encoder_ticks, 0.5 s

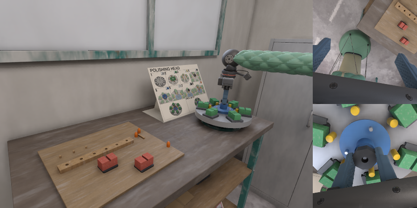R joints 90 117 -90 108 90 -90 165, 346 -864 128, 0 0 -100, -10 99 0, 34. L joints 118 25 -80 98 -61 107 -100, 638 -24 531, 0 0 -100, 0 -100 0, 110. Torso joints 641. Camera 272 71 401, 42 -84 -33, -89 -46 4
3070,3384,1027,3276,3070,1025,3923,34,3388,2338,1140,3167,1355,3261,905,110,641

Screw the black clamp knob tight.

3062,3383,1031,3275,3073,1027,3803,46,3388,2338,1140,3168,1355,3261,906,110,641
